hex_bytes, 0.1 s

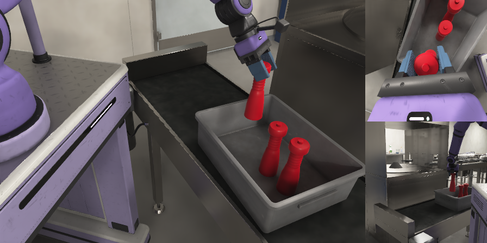R 224 371 729, 49 81 -31, -54 0 -84, 47. Camera 654, 0 60 80, 100 0 0

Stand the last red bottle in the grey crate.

75F8219017EE7FA810992
